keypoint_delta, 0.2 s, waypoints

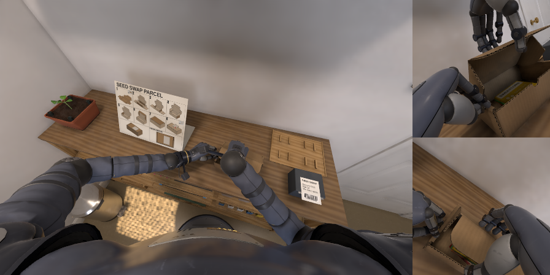R 108 575 290, 2 100 7, 38 -7 92, 70, tips 15 4 124, 21 89 125, 5 89 125, -12 90 122, -27 90 109. L 43 655 328, 65 75 10, -61 60 -52, 0, tips 12 -50 121, 21 -48 125, 3 -54 126, -13 -47 121, -28 -49 109. Base. Head 0 56. Camera 1548, 0 83 56, 100 0 0

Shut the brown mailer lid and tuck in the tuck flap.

R500505499499499502496502494t500500500i500498500m500499500r500500500l499502500 L503511500495504498496505498t504502501i499504498m501505498r500500500l500500500 B500500500
